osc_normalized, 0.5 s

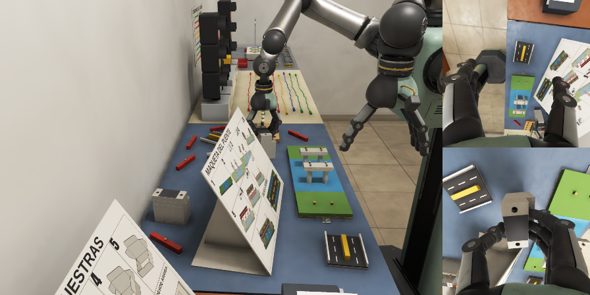R 516 -123 127, 0 0 -100, -99 -14 0, 34, tips 0 -26 144, 23 26 146, 0 26 147, -23 26 146. L 340 404 310, 0 0 -100, 100 -9 0, 126, tips 0 76 145, 23 -74 147, 0 -74 147, -23 -74 147. Base. Camera 676 1082 636, -1 -90 -43, -100 2 -3

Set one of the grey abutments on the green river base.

[-0.002, 0.000, 0.000, 0.000, 0.000, 0.000, 0.70, 0.000, 0.000, 0.000, 0.000, 0.000, 0.000, 0.000, 0.000, 0.000, 0.000, 0.000, 0.000, 0.002, 0.001, 0.047, 0.000, 0.000, 0.000, -1.00, 0.000, 0.000, 0.000, 0.000, 0.000, 0.000, 0.000, 0.000, 0.000, 0.000, 0.000, 0.000, 0.000, 0.000, 0.000]
